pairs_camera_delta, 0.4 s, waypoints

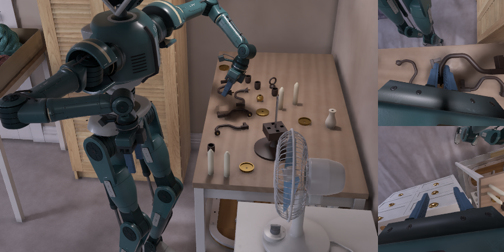R -160 109 1442, 12 85 52, 22 -53 82, 60. L 158 -145 2091, -40 80 45, 36 -32 88, 13. Base. Camera 1940, -3 -84 -54

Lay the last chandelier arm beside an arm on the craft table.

R: position x=+0 y=+0 z=+0 | L: position x=-8 y=-13 z=+76 rotation rx=+0.1 ry=-2.4 rz=+5.9 grip=-5 | base forward=+0 left=+0 turn_left=+0.0
